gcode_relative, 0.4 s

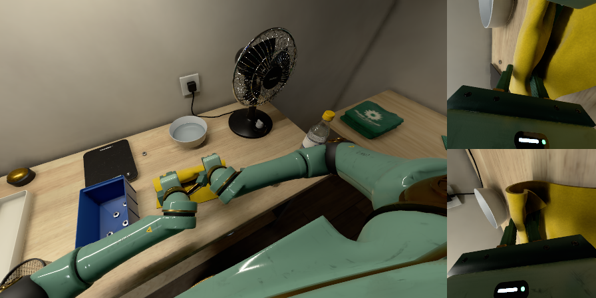R 456 -128 45, 77 0 -63, -63 -1 -77, 21. L 453 1 43, 82 1 -57, -57 0 -82, 36. Base. Head -25 50. Camera 115 -33 556, 58 -27 -77, -42 -91 0

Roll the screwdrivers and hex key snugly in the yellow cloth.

T1 G91 G1 X-5.2 Y-0.1 Z3.7 A-0.2 B12.1 C0.0 S15.3
T2 G91 G1 X-5.9 Y-1.4 Z5.4 A0.0 B11.9 C-0.2 S30.2
